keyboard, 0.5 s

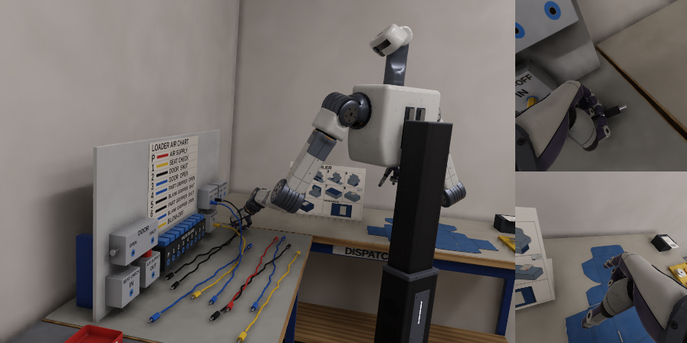R 674 346 2009, -23 93 28, 78 0 63, 72, tips 15 -12 123, 15 105 124, 6 43 74, -10 40 66, -22 39 60. L -36 565 1783, 11 95 29, 94 0 -35, 0, tips 18 -34 106, 19 -51 108, 7 -44 73, -10 -40 65, -22 -39 58. Base. Camera 574, 1 16 99, 100 -7 0

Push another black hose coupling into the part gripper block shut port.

R> x1 L> a1 r27 s1 thumb 0 -2 -1 index 1 3 -2 middle 0 0 -5 ring 0 0 -5 little 0 -1 -3
